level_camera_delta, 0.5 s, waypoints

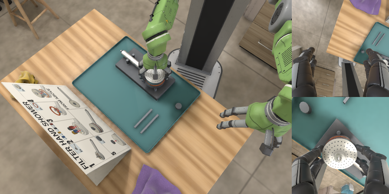R 28 808 440, 0 100 0, -100 0 -2, 76, tips 19 -48 147, 18 44 146, -18 44 146, -18 -48 146. L 280 593 144, 0 100 0, -93 0 37, 126, tips 18 74 147, 18 -74 147, -18 -74 147, -18 74 147. Base. Camera 887, -1 92 38, 100 1 0

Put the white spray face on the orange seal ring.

R500502501500499500521t500489500i500514500m500514500r500489500 L499500500500500500500 B500500500
